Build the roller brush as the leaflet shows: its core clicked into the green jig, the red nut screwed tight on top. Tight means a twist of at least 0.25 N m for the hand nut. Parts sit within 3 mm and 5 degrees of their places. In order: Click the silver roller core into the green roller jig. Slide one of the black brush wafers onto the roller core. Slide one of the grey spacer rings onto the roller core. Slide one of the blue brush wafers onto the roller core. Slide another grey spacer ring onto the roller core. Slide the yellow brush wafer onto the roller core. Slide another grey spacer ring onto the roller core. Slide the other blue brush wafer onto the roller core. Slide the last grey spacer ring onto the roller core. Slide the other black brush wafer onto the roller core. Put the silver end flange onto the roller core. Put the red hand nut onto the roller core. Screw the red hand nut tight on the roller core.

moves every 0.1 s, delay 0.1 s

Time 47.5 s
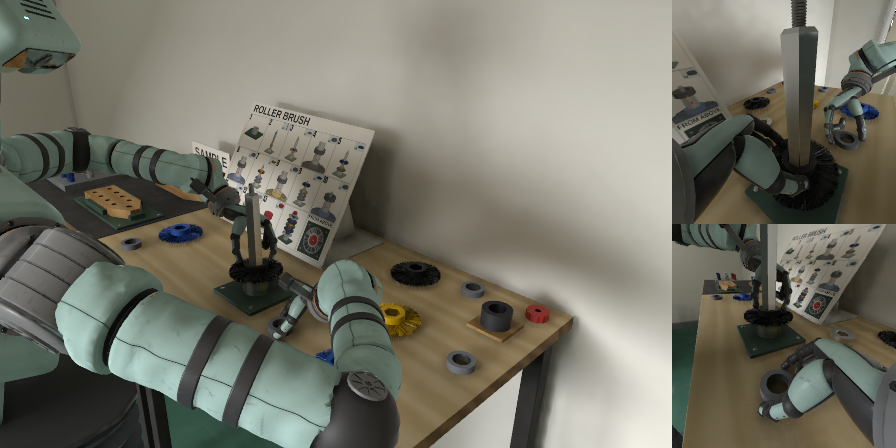C523 R481629448436577508512500599033t513508605i513571606m505536562e507590349 L466614483510577437401500484032t513491604i513432605m505462553e368576528

Rt500503500i499497500 L483491530m500500505
Rt500504500i499496500 L476493532500501500500m500500505
Rt500504500 L467496532m500501504
Rt500504500i500495500 L460499530500502500500m500501503
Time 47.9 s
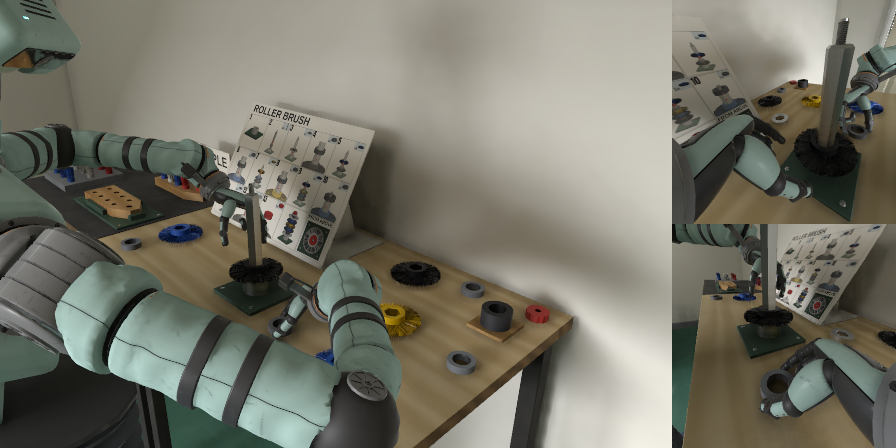C523 R481629448436577508512500599027t513511605i512567606m505536562e507590349 L458611497510577437401500484042t513498604i513424605m505463559e359574529

R499495499t499504500i500493500 L456501529m500500502
R499490500t500503499i501495499 L455502528500502500500
R498483501t500509499i501490498m500500498 L455502528500503501500
R498476502t502516497i502485496m500500497 L455503528499503501500
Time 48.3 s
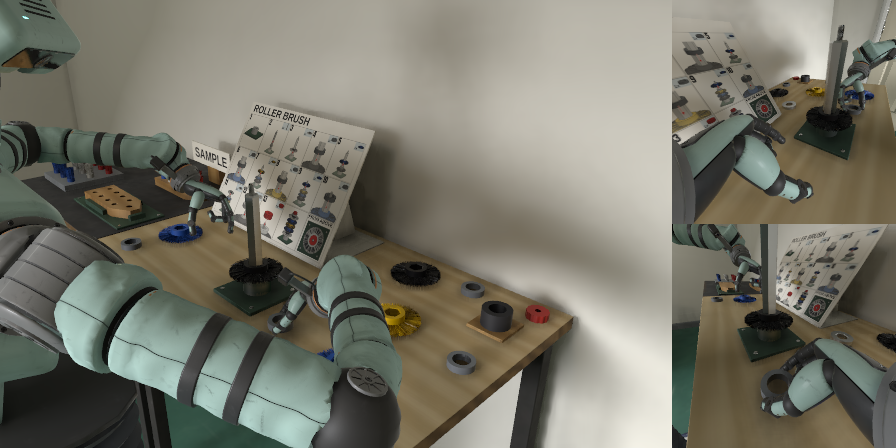C523 R481626449436577508512500599025t512512605i513564606m505536562e507589349 L439612510509577437401501487042t513498604i513424605m505463562e341572528

R497466504t502518497i502485497 L455503528
R496458507t502519496i502484496m500500497 L454503528500502500500e476488492
R495453510 L454502528500503500500e479491492
R494450511m500500497 L455502528500503501500e481501491
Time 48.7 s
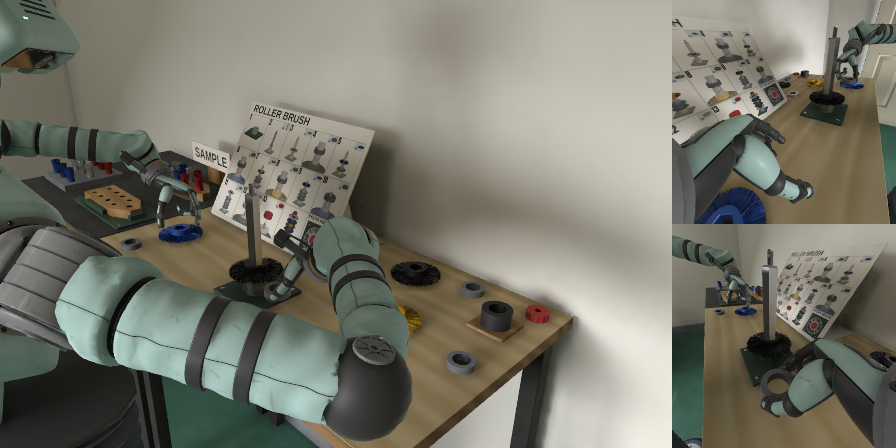C523 R480610451436577508512500599023t513514604i513563605m506536558e510582351 L419614523507577436401501490042t513498604i513424605m505463562e327568524

R494449512t501517497 L455503528e484508492
R493449512 L455503527500502501500e484515491
R493450513m500500498 L460503524500503501500e491522494
R493452514 L466502520e493523494
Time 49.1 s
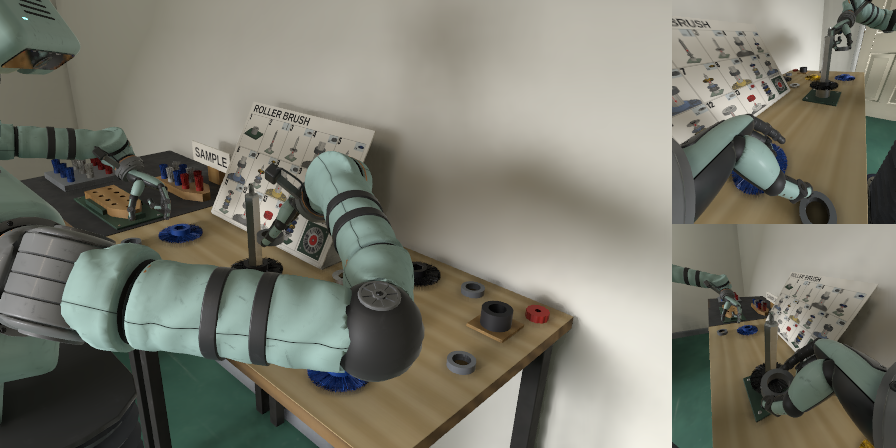C523 R477588457436577507512500599023t513514604i513563605m506536556e513571358 L399615535505577436400501493042t513498604i513424605m505463562e318569519

R492461516 L476502513499501501500e497518496
R491471518m500501498 L485501508e501513499
R489481522 L493499504e502511499
R488491525 L497499500e503507501
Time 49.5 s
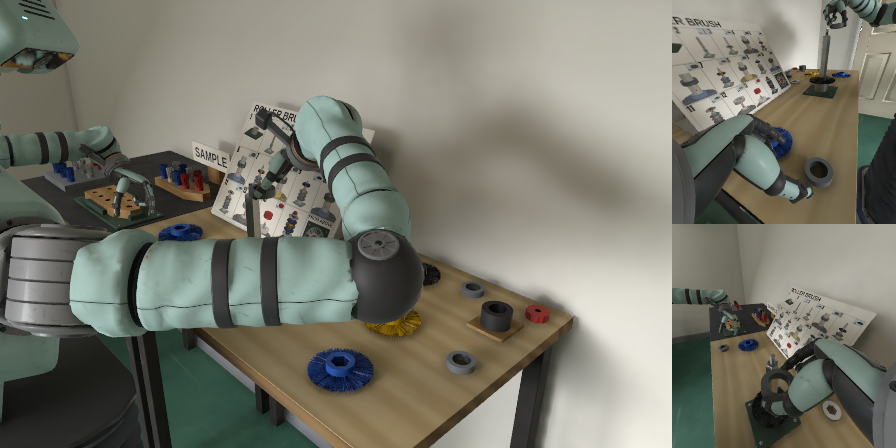C523 R473573465436577507512500599024t513514604i513563605m506537553e514563368 L390616541504576436400500494042t513498604i513424605m505463562e315576517

R488497523 Le502506500
R490501520 L499499498
R493500514
R495500507
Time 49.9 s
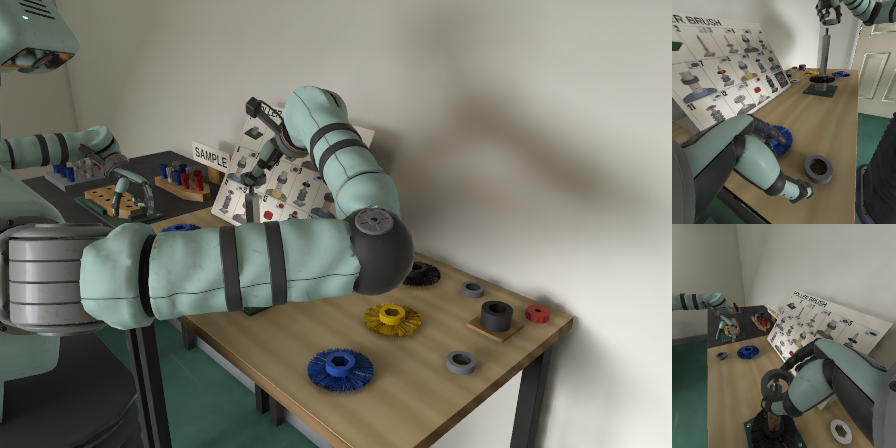C523 R469572476436577507511501599024t513514604i513563605m506537553e513562380 L389616541504576435400500494042t513498604i513424605m505463562e315578516

R498499503
hold
L500498499
hold
hold
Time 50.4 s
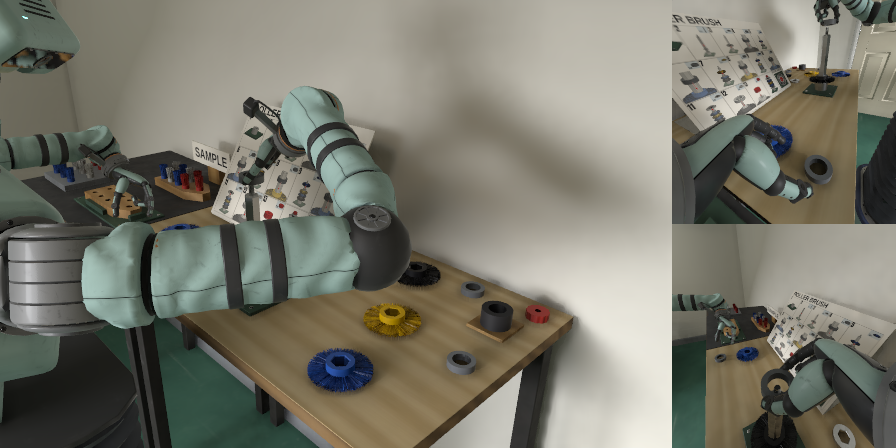C523 R468572478436577508512500599024t513514604i513563605m506537553e512562383 L389616541503576435400500495042t513498604i513424605m505463562e315578516

hold
hold
L500498498
R500499497
L500498498
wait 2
Rt502518497
R500500500
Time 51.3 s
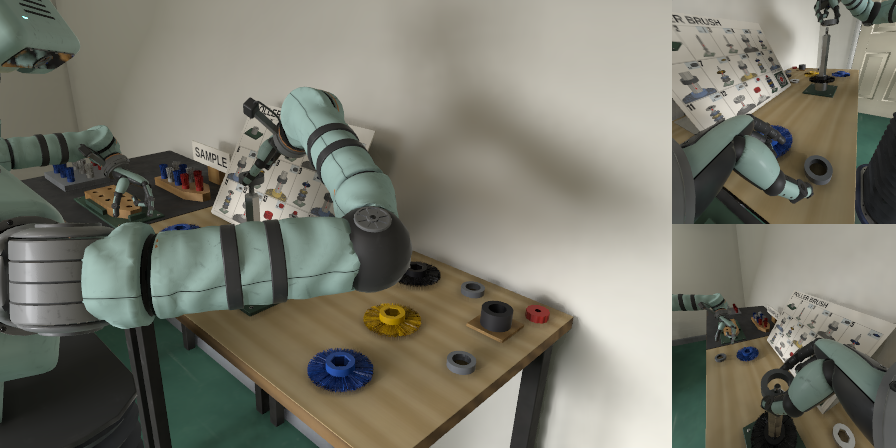C523 R468573477436577508512500599024t513514604i513563605m506537553e513562382 L390616541503576436400500495042t513498604i513424605m505463562e315578516

R500501500
R499502500
R499503500
R499504500
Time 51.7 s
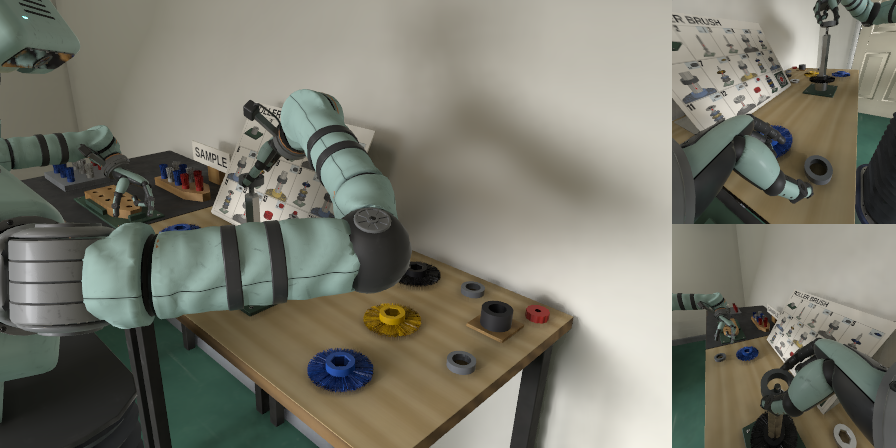C523 R468574478436577507512500599024t514514605i513563605m506537553e512562383 L390616541503576436400500495042t513498604i513424605m505463562e315578516

R499504500
R499503500
R500503499
R500504498
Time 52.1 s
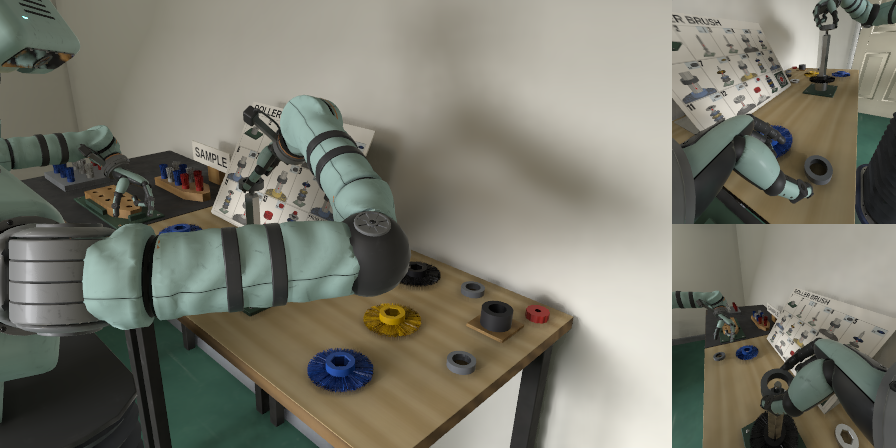C523 R468576479436577508512500599024t514514605i513563605m506537553e512564383 L390616541503576435400500495042t513498604i513424605m505463562e315578516

R500504498
R500504499
R500504499
R500504498
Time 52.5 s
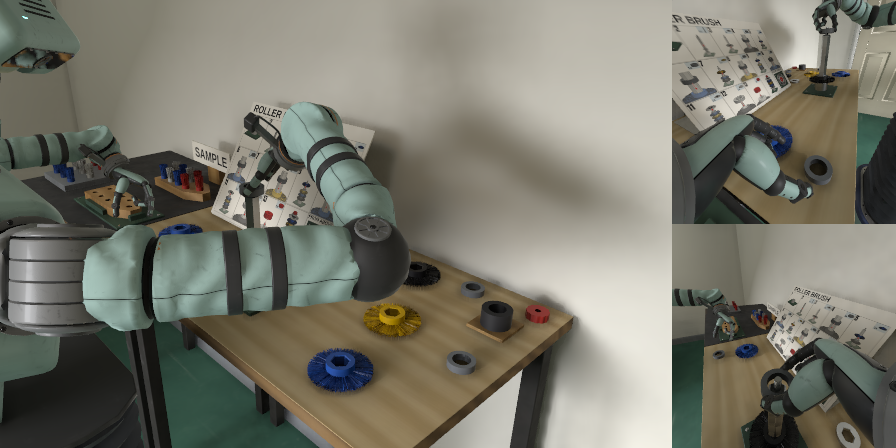C523 R468578479436577508512500599024t514514605i513563605m506537553e512565383 L390616541503576436400500495042t513498604i513424605m505463562e315578516

R499504498
R499503499
R500502499
hold
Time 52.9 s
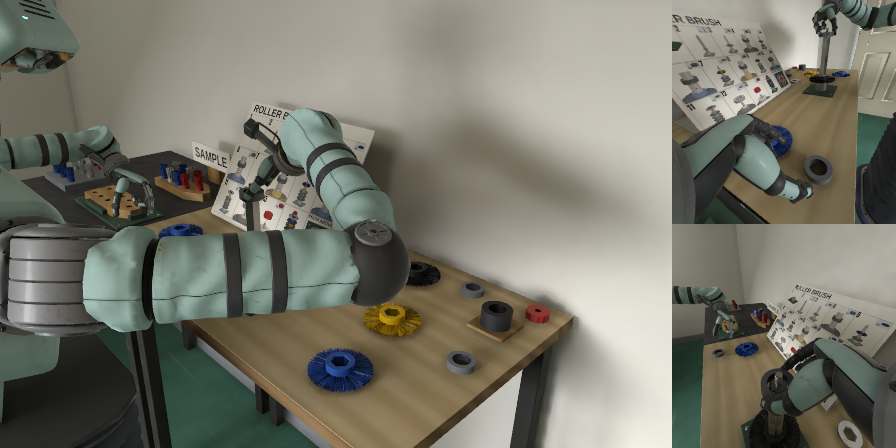C523 R467581479436577507512500599024t514514605i513563605m506537553e512567383 L390616541503576435400500495042t513498604i513424605m505463562e315578516

R500499498
hold
hold
R500505498
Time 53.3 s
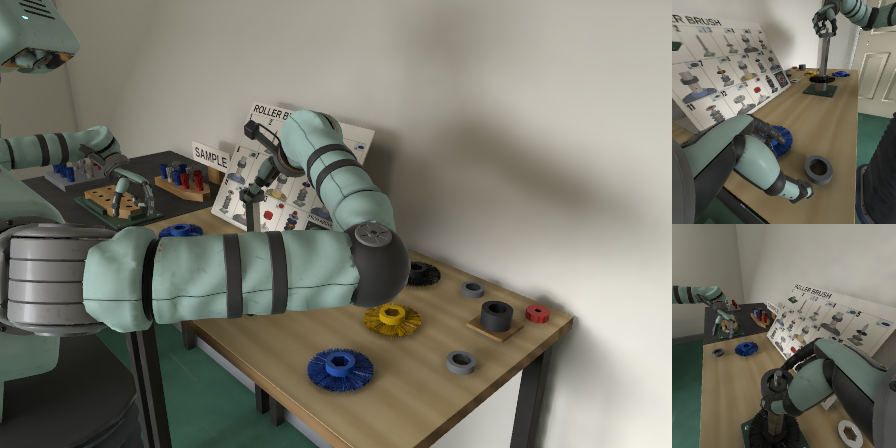C523 R468581479436577508512500599024t514514605i513563605m506537553e512567383 L390616541503576435400500495042t513498604i513424605m505463562e315578516

R500512498
R500522498
R500529499
R500532498
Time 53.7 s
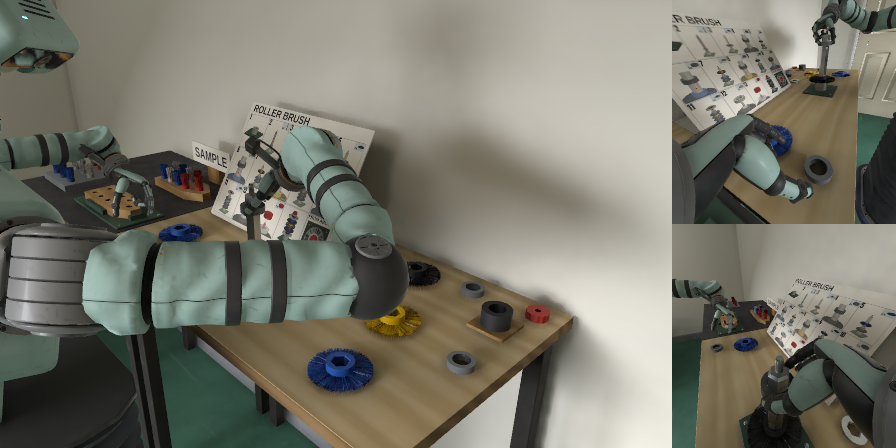C523 R467589479436577507512500599023t514514605i513564605m506537553e512570382 L390616541503576435400500495042t513498604i513424605m505463562e315578516

R500533498
R499534498
R500532498
R500527499
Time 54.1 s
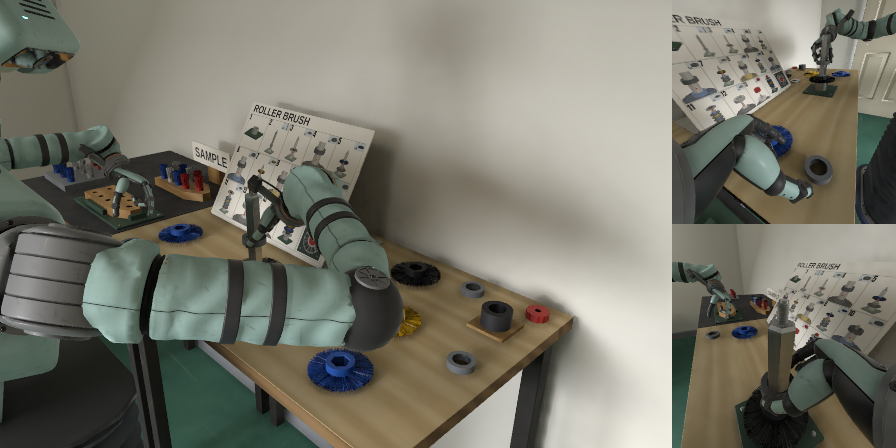C523 R467604478436577507512500599023t514514605i513564605m506537553e511580381 L390616541503576436400500495042t513498604i513424605m505463562e315578516

R500520499
R500512498
R500505498
hold
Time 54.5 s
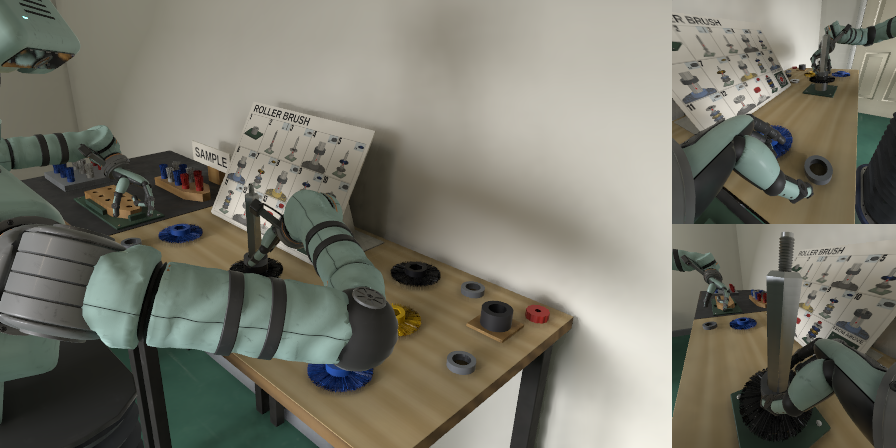C523 R468612478436577508512500599023t514514605i513564605m506537553e510585380 L390616541503576436400500495042t513498604i513424605m505463562e315578516

R500499499
hold
hold
Rt500513498i501487498
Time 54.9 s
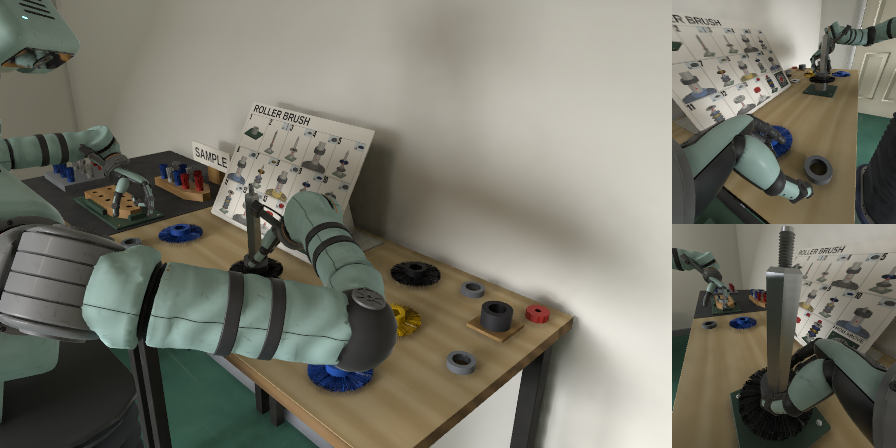C523 R468613479436577508512500599023t514514605i513564605m506537553e510586380 L390616541503576436400500495042t513498604i513424605m505463562e315578516

R499499498t500504500i500496500
Rt500499500i500501500
R501499499t500499500i500501500
R505497498t500498500i500501500
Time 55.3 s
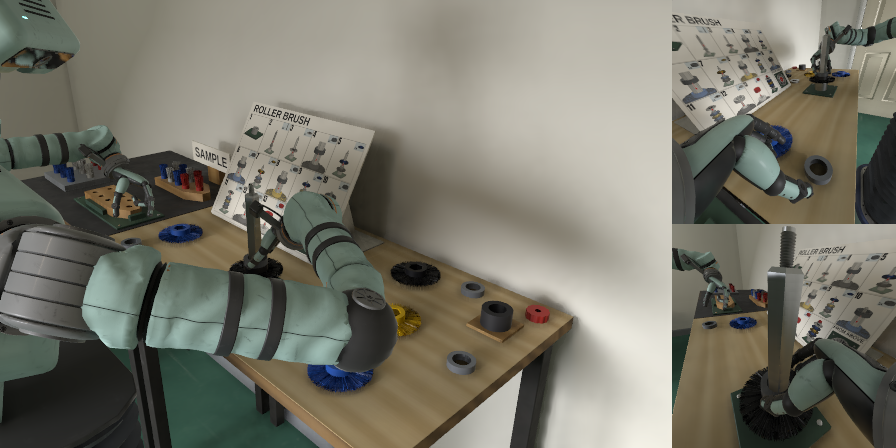C523 R468613478436577508512500599026t514513605i513565605m506537553e510586380 L390616541503576436400500495042t513498604i513424605m505463562e315578516

R509494497t500498500i500502500
R517492495t500495500i500505500m500500501
R525490492t499490500i500510500m500499505
R529491486500502500500t499492500i500508500m500500505
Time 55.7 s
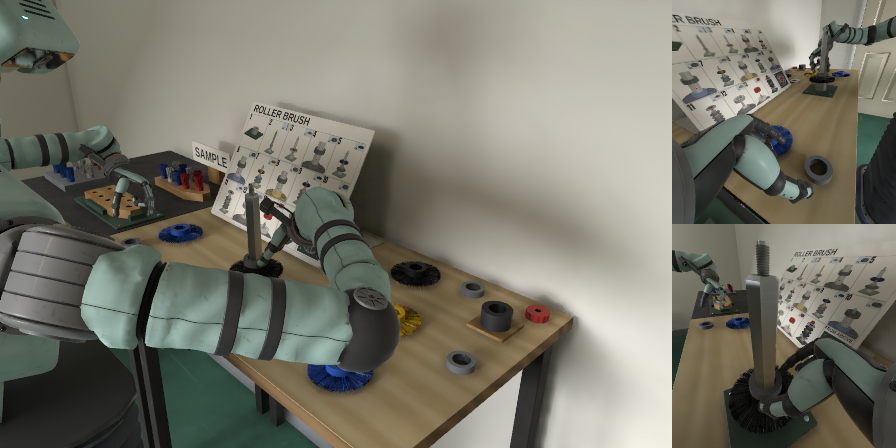C523 R474611477436577508512500599032t514509605i513569605m506537553e510585378 L390616541503576435400500495042t513498604i513424605m505463562e315578516

R530493478500504500500m500500505
R528496469500504500500m500500505
R526499462500505500500
R524502458500506500500
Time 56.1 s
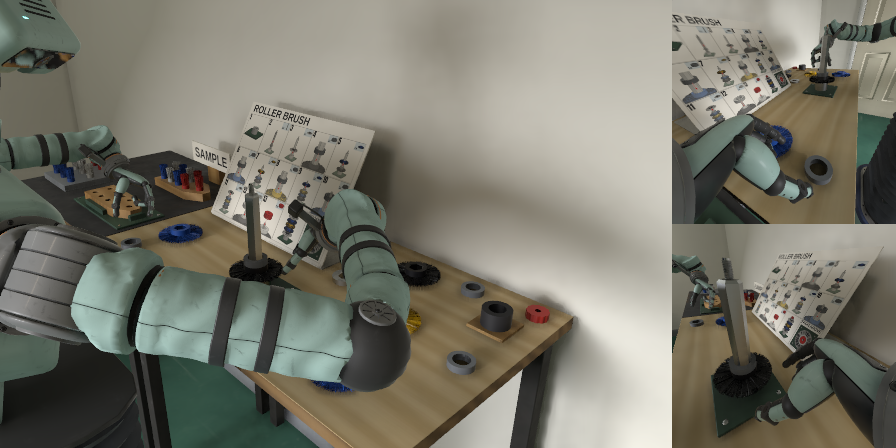C523 R486609467437577511518500598041t513502605i513576605m506537560e512582367 L390616541504576435400500495042t513498604i513424605m505463562e315578516

R524504456500507500500m500500501
R523504456500507500500
R523503456500507500500
R523503456500507501500
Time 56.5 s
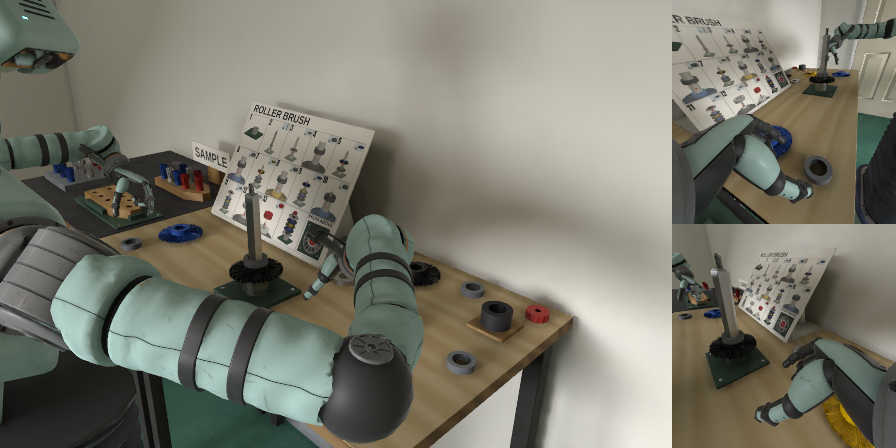C523 R497611448439577519528499596041t513502605i513576605m506537562e509578347 L390616541504576435400500494042t513498604i513424605m505463562e315578516

R523504456500506501500
R523504455499506500500
R523504456499507500500
R521503461500506500500e486480477
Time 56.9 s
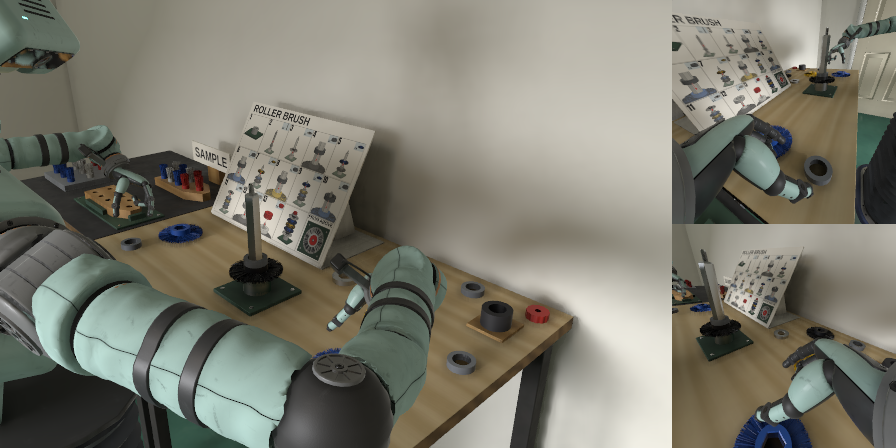C523 R508612429441577525538500592041t513502605i513576605m506537562e503571329 L390616541504576435400500494042t513498604i513424605m505463562e315578517

R517503467500505500500
R512502476500504500500
R507501485e495500493
R503499492e498505497
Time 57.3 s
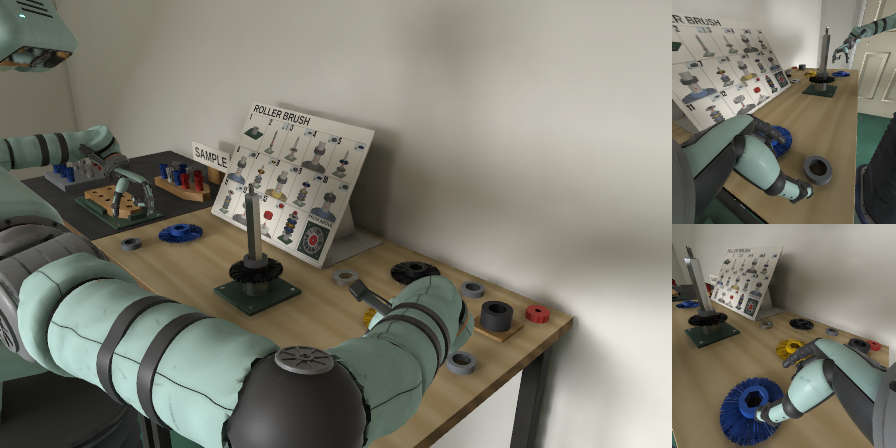C523 R515614417443577529545499589041t513502605i513576605m506537562e497563321 L390616541503576436400500494042t513498604i513424605m505463562e316578516

R501499496e500506500
Re500504500
hold
hold
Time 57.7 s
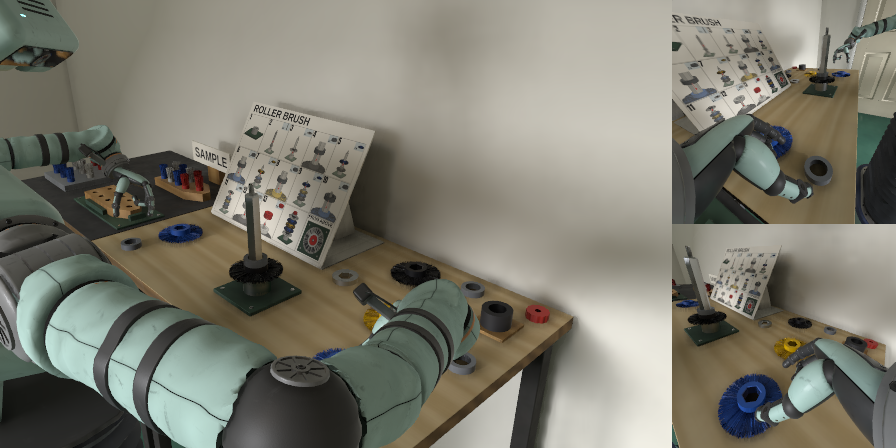C523 R516614416443577529545499589041t513502605i513576605m506537562e496565319 L390616541503576436400500495042t513498604i513424605m505463562e316578516

hold
hold
R499498499500501500500
R499499499
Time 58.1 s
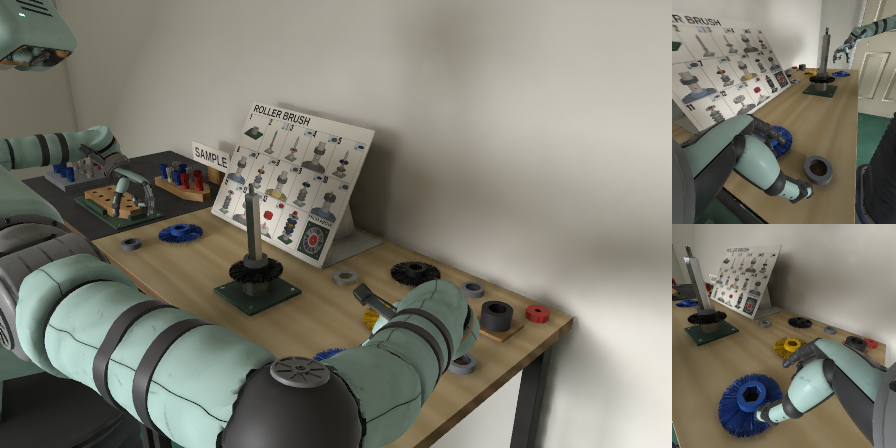C523 R516614416443577529545500589041t513502605i513576605m506537562e496565319 L390616541503576436400500495042t513498604i513424605m505463562e316578516

R496503500
R492507502
R488513505
R484518506
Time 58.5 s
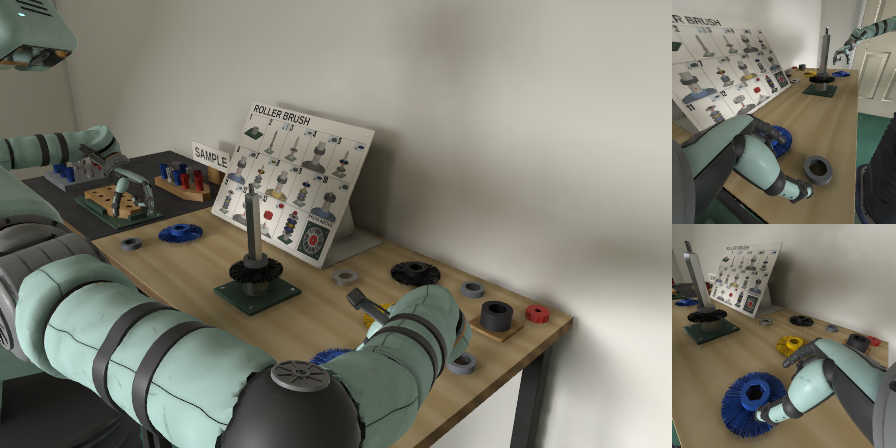C523 R514617417443577530546500589041t513502605i513576605m506537562e496566319 L390616541503576436400500495042t513498604i513424605m505463562e316578516

R484518506
R485516506
R489511504
R494506501
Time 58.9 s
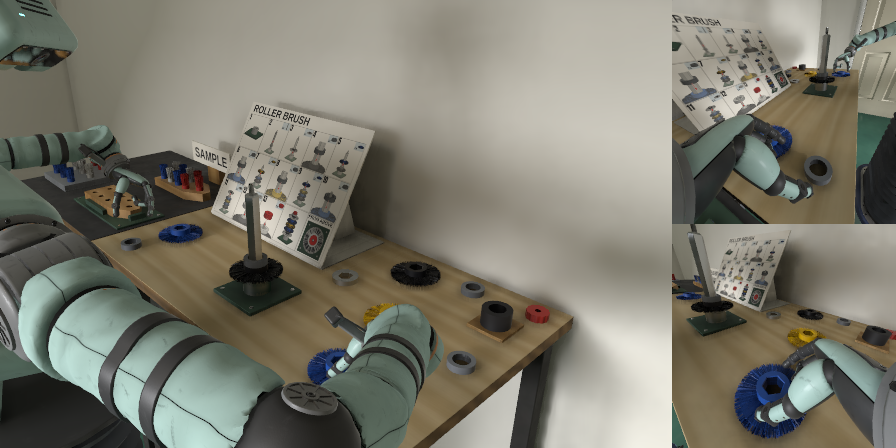C523 R507625420443577530546500589041t513502605i513576605m506537562e497571320 L390616541503576436400500495042t513498604i513424605m505463562e316578516

R497502500
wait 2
R499499499t500501500i500498500
R498499498t500503500i500496500
Ri500496500
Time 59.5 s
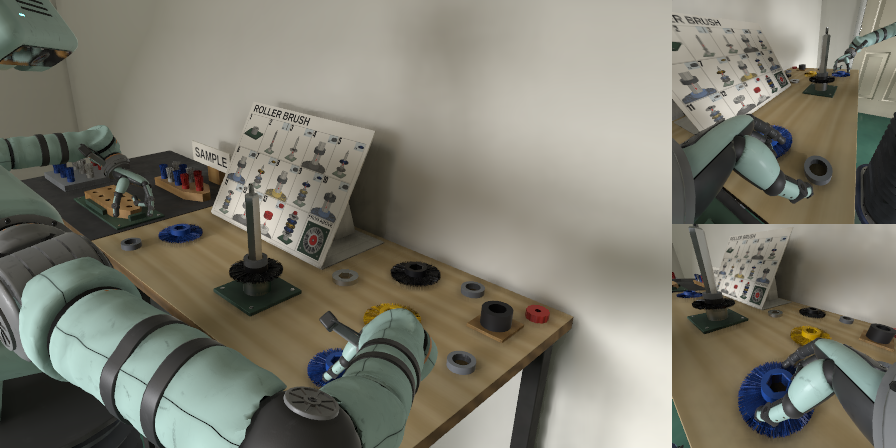C523 R506626420443577530546500589041t513502605i513575605m506537562e497572320 L390616541503576436400500495042t513498604i513424605m505463562e316578516

Rt499503500i500496500
Rt499503500i500495500
hold
Rt500503500i500495500
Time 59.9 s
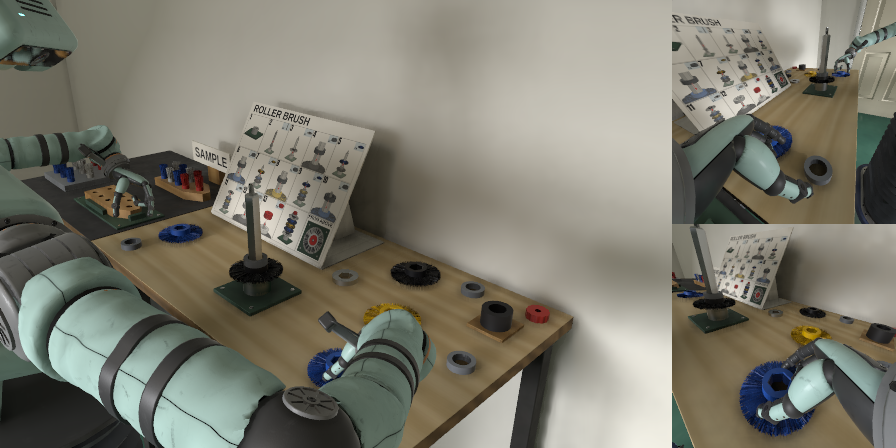C523 R506626420443577530546500589035t513505605i513570605m506537562e497572320 L390616541503576436400500495042t513498604i513424605m505463562e316578516

Ri500495500
Rt500503500i500501500
Rt500503500i500502500
Rt499504500
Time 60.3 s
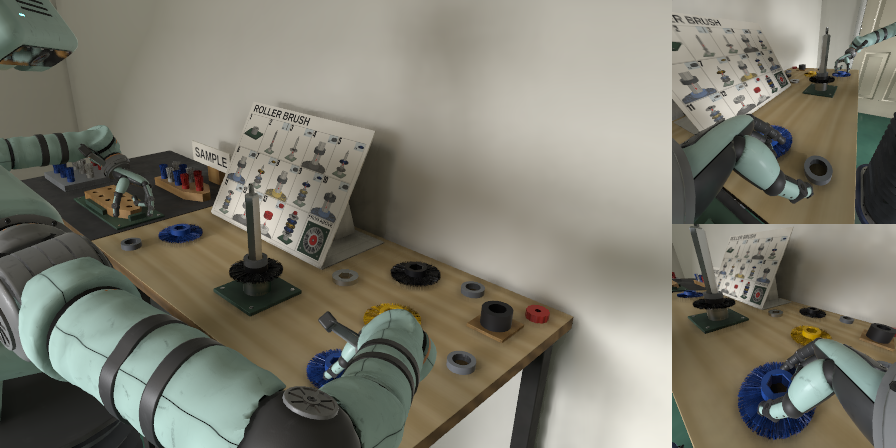C523 R506626420443577530546500589031t513508605i513567606m506537562e497572320 L390616541503576436400500495042t513498604i513424605m505463562e316578516

R500498499t499504500
R500495499t499504500
R499491500t500504500
R497484502500498500500t500505500
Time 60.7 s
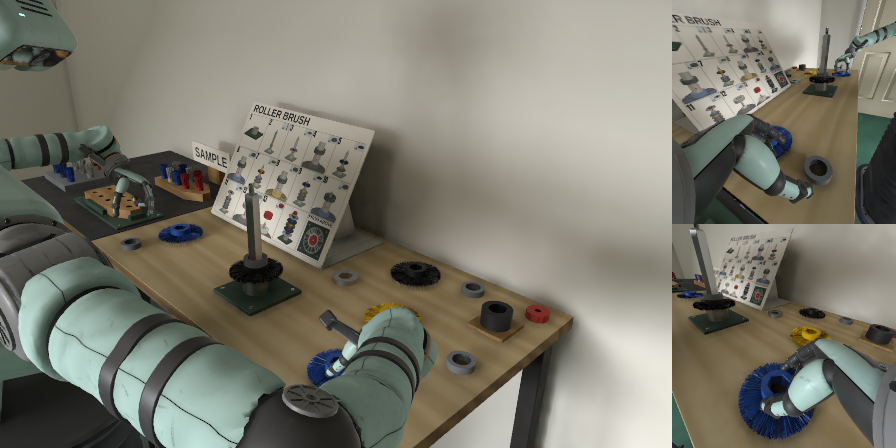C523 R506625420443577530546500589027t513512605i513568605m506537562e497571320 L390616541503576436400500495042t513498604i513424605m505463562e316578516

R496477505500497500500
R493470511500494500500t500505500
R488465517500491501500t500505500
R485461523500488501500t500505500
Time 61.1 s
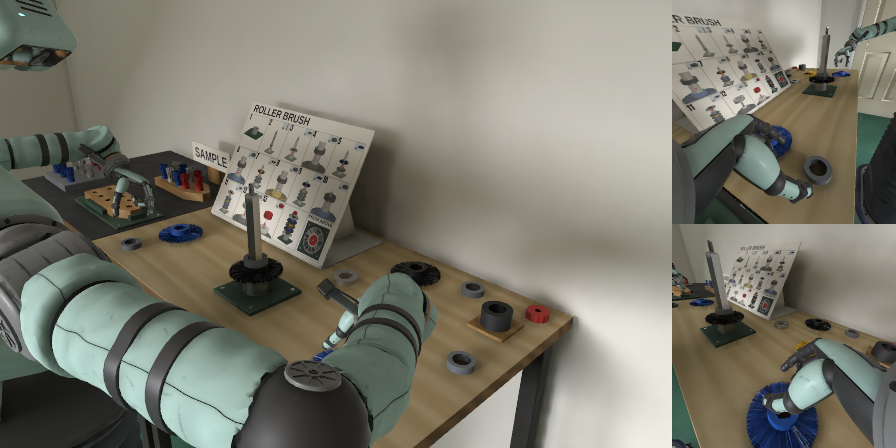C523 R503615424441577525539500592022t513518605i513568605m506537562e498567322 L390616541503576436400500495042t513498604i513424605m505463562e316578516

R483460528500486500500t500505500
R481459529500485500500t500505500
R480458530500484500500t500505500
R481458530501484500500t500504500
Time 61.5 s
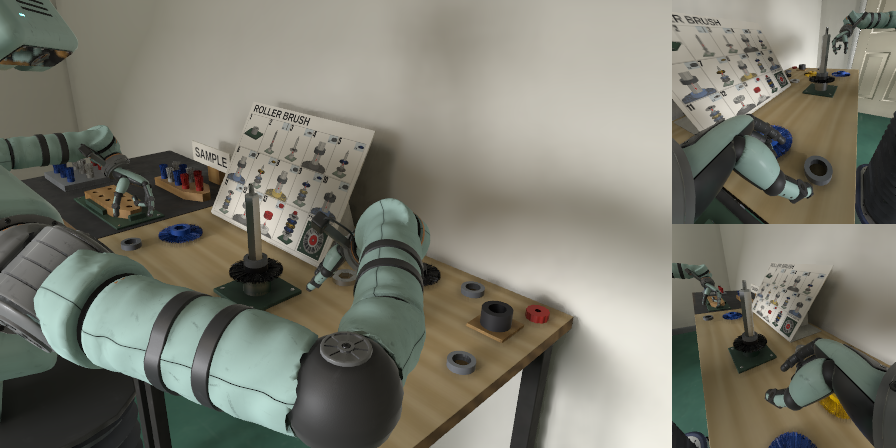C523 R496597436437577511518501598016t513524605i513568605m506537562e505569333 L390616541503576436400500495042t513498604i513424605m505463562e316578516

R481459530501485500500t500505500
R480459529501485500500t500505500
R480460529501485500500t500505500
R480466529500488500500t500505500
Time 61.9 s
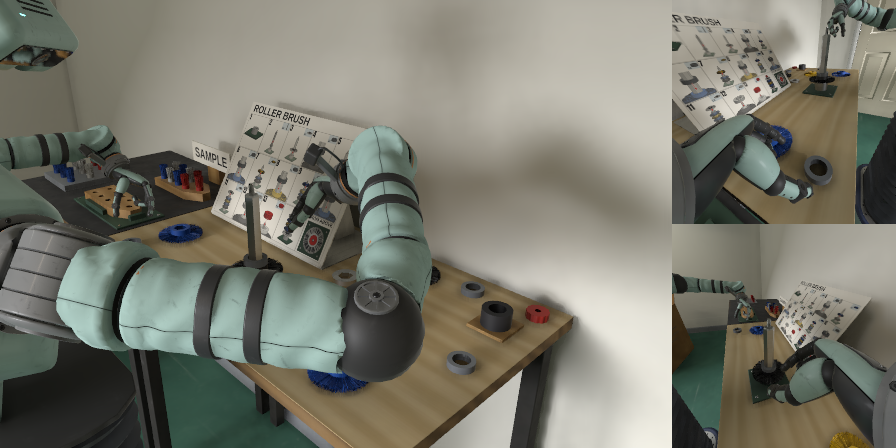C523 R487580449436577496494500600010t513529605i513568605m506537562e512569355 L390616541503576436400500495042t513498604i513424605m505463562e316578516

R480473529500491500500t500505500
R481482528501494501500t500506500
R481490526501496501500t500504498i500495499
R482496526t501510496i501488499m500500498
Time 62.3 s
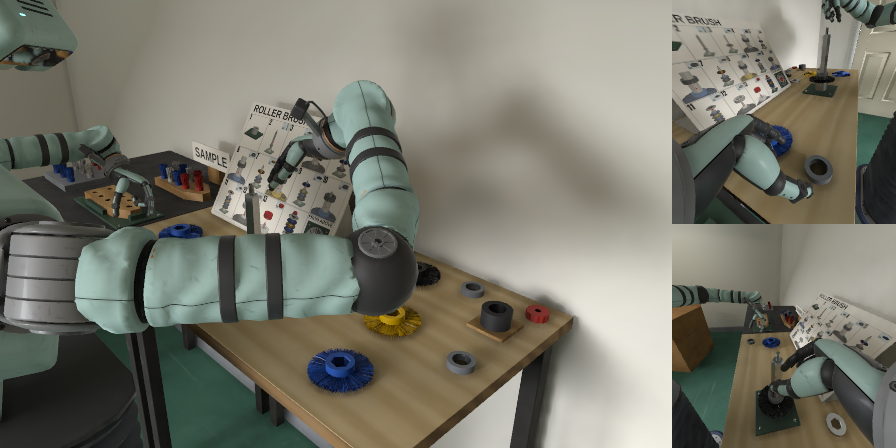C523 R478570462437576487480501598004t513535605i513568605m506537562e513565375 L390616541503576436400500495042t513498604i513424605m505463562e316578516

R483500525t499501500i500496500m500500501
R484501522i500496500m500500501
R486500519i499497500
R490500513t500499500i500496500
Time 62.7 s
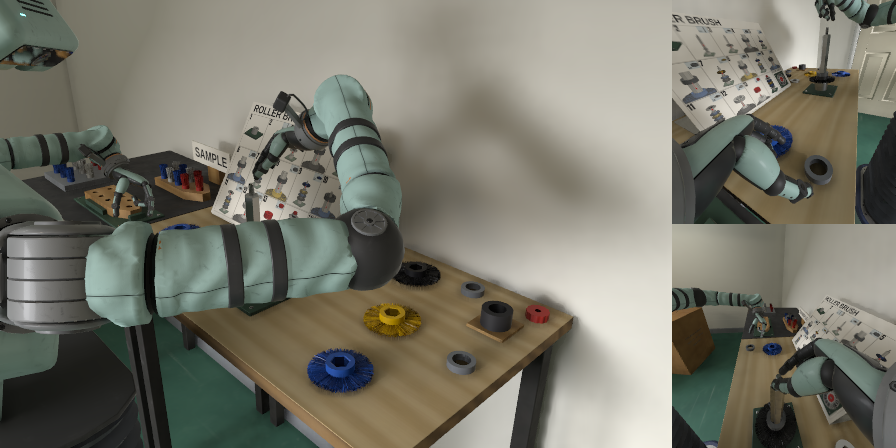C523 R471570473437576486479501598000t513538604i513560605m506537562e511564388 L390616541503576436400500495042t513498604i513424605m505463562e316578516

R495500507i500496500
R498499502i500496500
Ri500496500
Ri500496500
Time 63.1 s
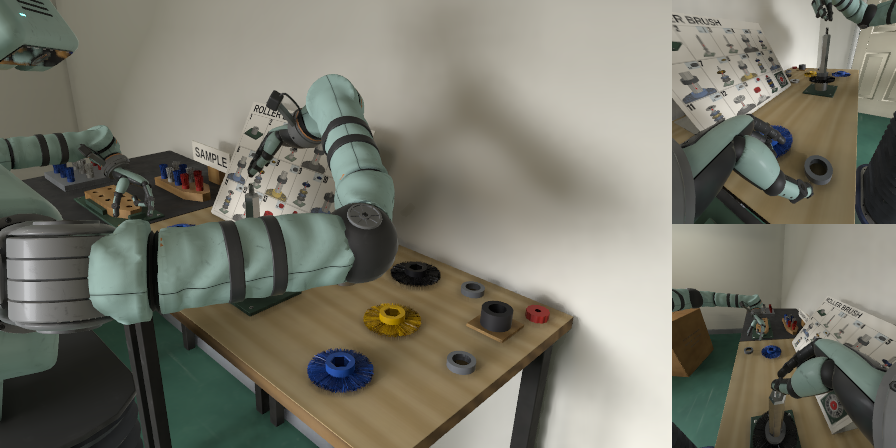C523 R469570477437576487480500598000t513537604i513555605m506537562e510565392 L390616541503576436400500495042t513498604i513424605m505463562e315578516

Ri500496500
Ri500496500
Ri501496500
Ri501496500
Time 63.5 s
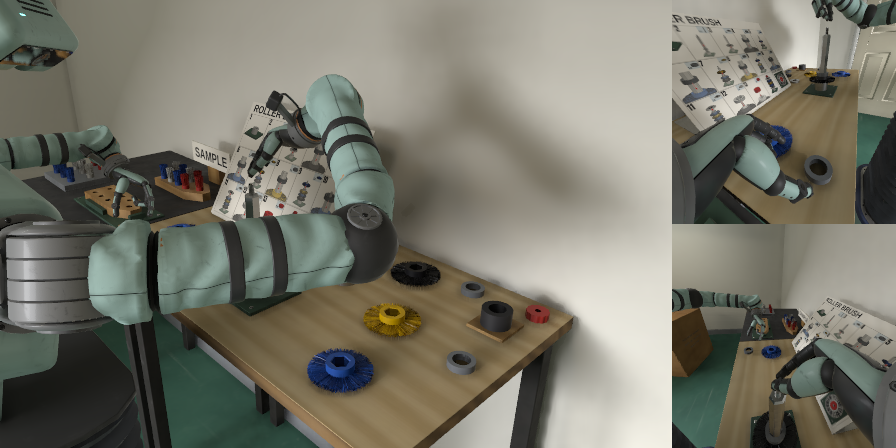C523 R469570477437576487480500598000t513537604i513550605m506537562e510565392 L390616541503576435400500495042t513498604i513424605m505463562e315578516

Ri500496500
Rt500495500i500498500
R502501495500501499500
R506505489500503499500t500495500i500501500
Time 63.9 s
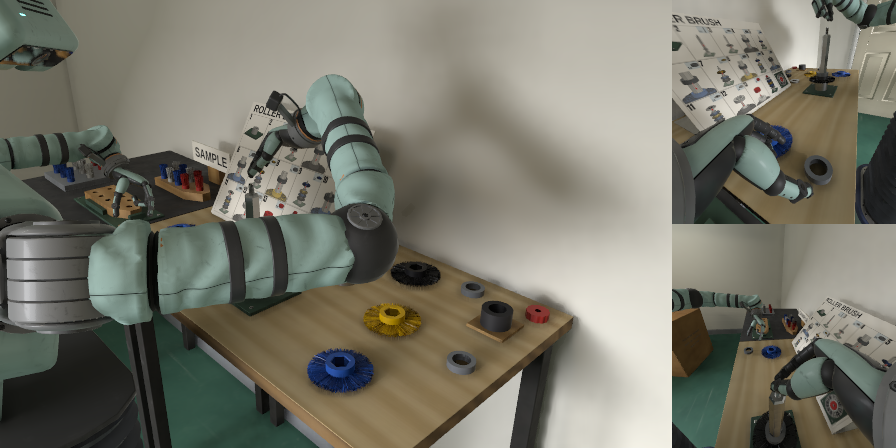C523 R469571476437576487480500598000t513535604i513547605m506537562e510565392 L390616541503576435400500495042t513498604i513424605m505463562e316578516

R513510481500505500500t500495500i500502500
R518515475500507501500
R522519469500509500500t500494500i499505500
R525521465500510500500t500497500i499503500
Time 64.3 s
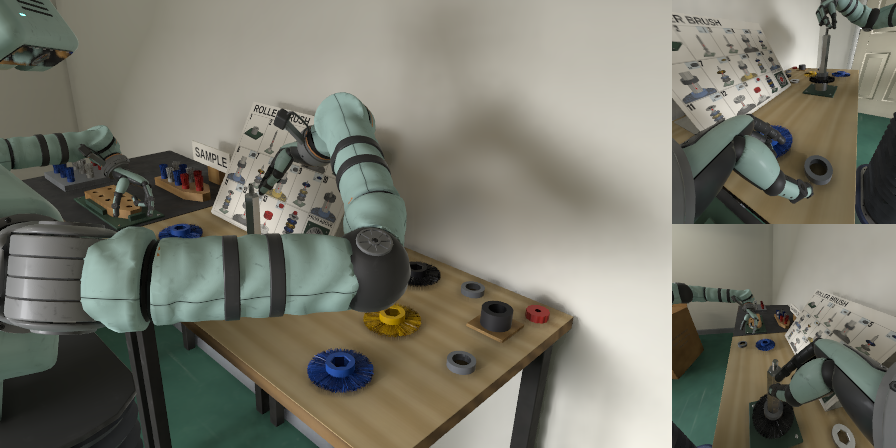C523 R475576468436577493489500599001t513529604i514549605m506537562e512568381 L390616541503576435400500495042t513498604i513424605m505463562e316578516

R526523463500510500500t500493500i499507500
R526524463500510500500t500498500i500503500
R526523464500511500500t500493500i500507500
R526523464500511500500t500498500i500502500
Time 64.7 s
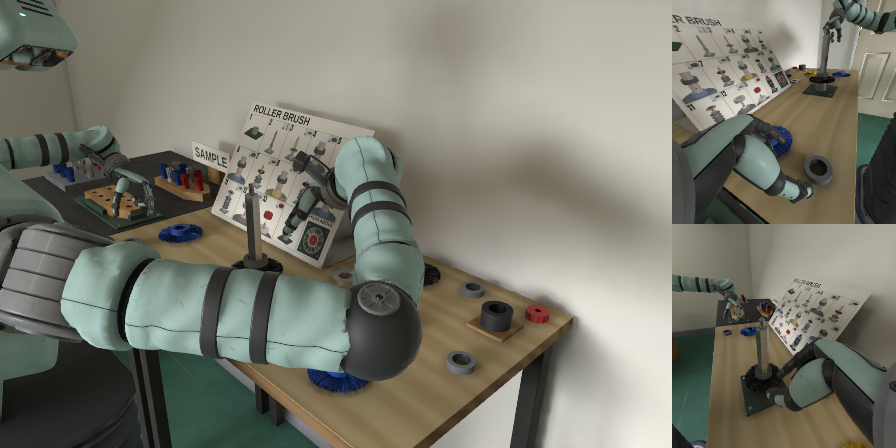C523 R487587453436577504506499600009t513524604i513554605m506537562e513572359 L390616541504576435400500494042t513498604i513424605m505463562e316578516

R525523464500510500500t500493500i500507500
R525523464499510500500t500498500i500502500
R525523464499510500500t500493500i500507500e486491463
R525524464500510500500t500498500i500502500
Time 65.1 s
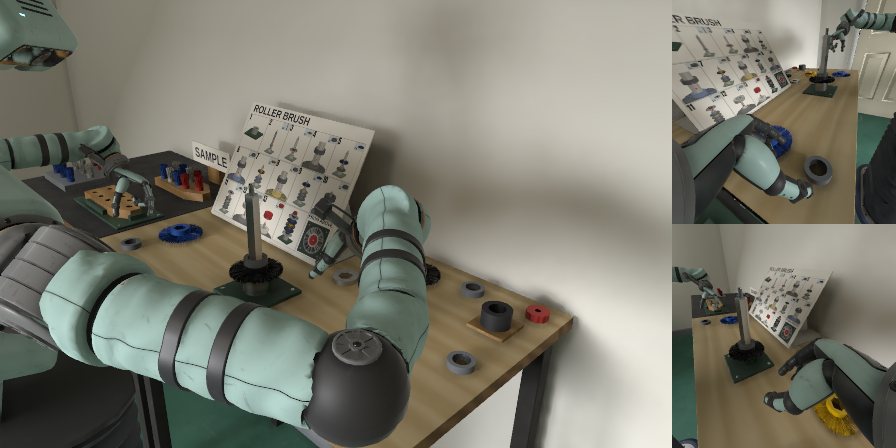C523 R499598438438577515523499597017t512519604i513560605m506537562e507571338 L390616541504576436400500494042t513498604i513424605m505463562e316578516

R525524464500511500500t500493500i500506500
R525522465499511500500t500498500i500502500
R522520468499509500500t501493500i500506500
R518517473500508500500t501498500i500502500
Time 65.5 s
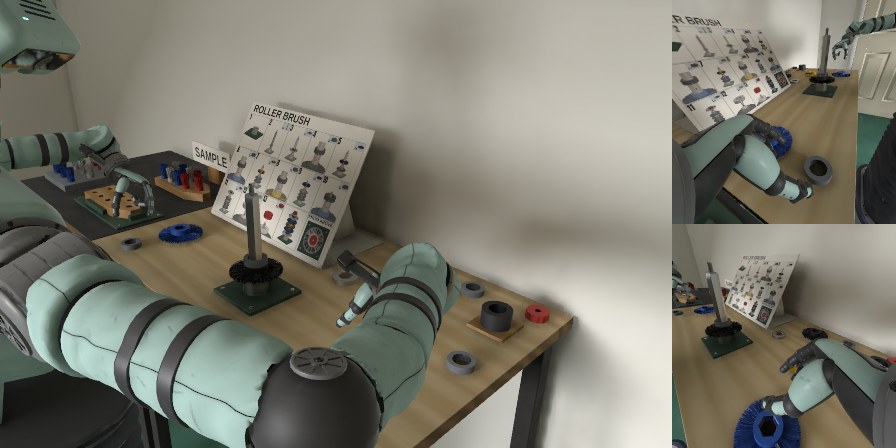C523 R510609423441577525538500592024t512514604i513565605m506537562e500566324 L390616541504576436400500494042t513498604i513424605m505463562e315578517

R512512481500506500500t500493500i500506500
R507506488499503500500t500491500i500509500
R503502493e498505497
R501500497500500499500e498509497
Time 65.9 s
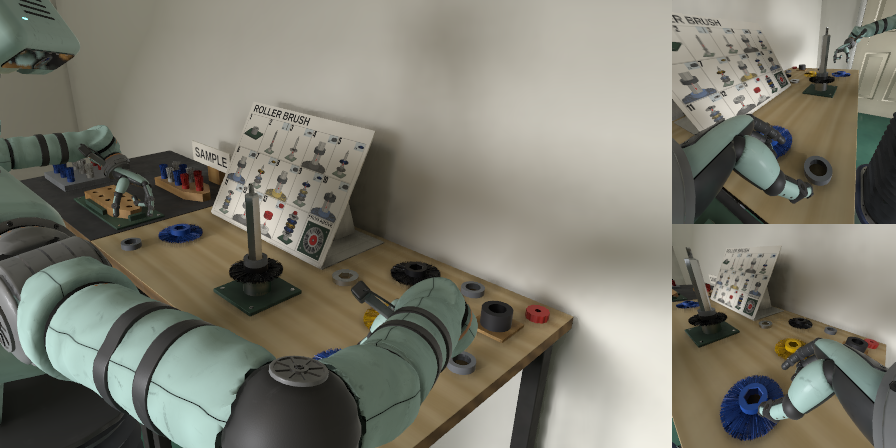C523 R516614416443577529545500589037t513505605i513574606m506537562e496565319 L390616541503576436400500494042t513498604i513424605m505463562e316579517

Ri500501500
hold
R499499499
hold
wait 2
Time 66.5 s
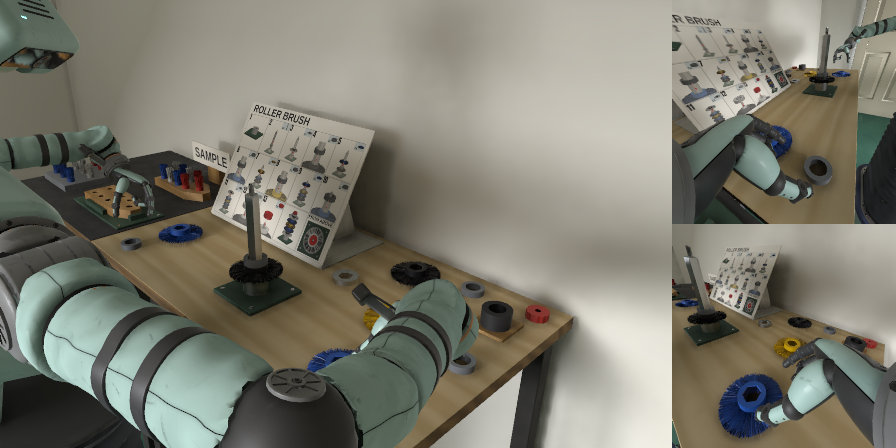C523 R516614415443577529545499589041t513502604i513576606m506537562e496567319 L390616541503576436400500495042t513498604i513424605m505463562e316578517

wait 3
R495503501
R491508503
R488513505
R485517506
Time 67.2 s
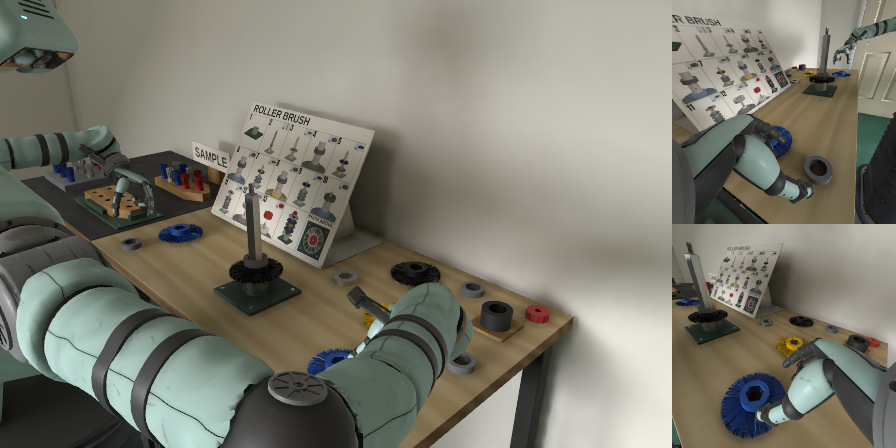C523 R514616416443577529545499589041t513502604i513576606m506537562e496568319 L390616541503576436400500495042t513498604i513424605m505463562e316578517

R484518506
R485517505
R489512504
R494506502
